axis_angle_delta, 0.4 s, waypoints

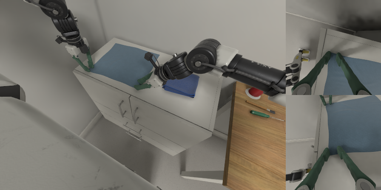R 545 228 820, -5 67 -74, 100 8 1, 27. L 521 553 815, 0 0 -100, 100 8 0, 19. Camera 220 33 1277, 50 27 -83, 47 -88 0

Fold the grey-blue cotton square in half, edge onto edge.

right position: 0.8 0.1 -0.4; rotation: -0.45 0.89 -0.08 0.5; gripper: 1.0
left position: 0.6 0.1 -0.2; gripper: 0.8
